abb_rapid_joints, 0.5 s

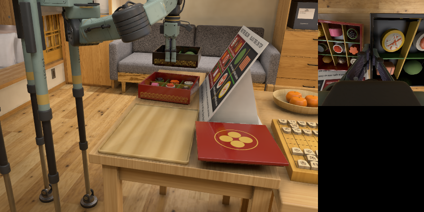R joints 46 98 -70 128 110 -99 -95, 556 122 879, 0 3 -100, 0 100 3, 6. Torso joints 566. Base. Camera 751 -1067 1133, -18 91 -37, 98 21 2
MoveAbsJ [46.3,98.5,-69.8,128.5,109.5,-98.6,-94.7], vmax, fine, tool0;
g_MoveTo 5.6;
Set_torso [565.8];
Set_base [0.0,0.0,0.0];

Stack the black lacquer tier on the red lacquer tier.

MoveAbsJ [58.5,99.5,-68.1,130.7,112.1,-97.7,-101.6], vmax, fine, tool0;
g_MoveTo 0.3;
Set_torso [563.2];
Set_base [-0.1,0.0,0.0];
